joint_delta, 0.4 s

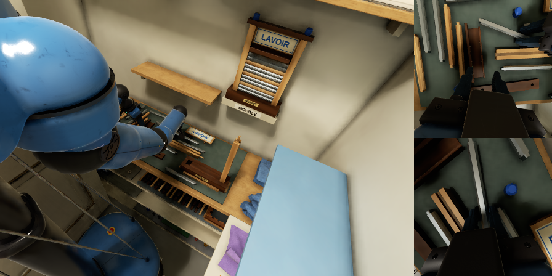R joints -30 38 41 18 -69 -61, 569 143 890, 2 35 -94, 100 -7 0, 26. L joints 4 -9 124 0 -95 0, 438 242 982, 34 3 -94, 7 -100 0, 42. Torso joints 793. Base. Camera 39 -481 1696, 59 40 -70, 67 -73 15

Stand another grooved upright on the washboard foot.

R525383776472349631500 B500500500
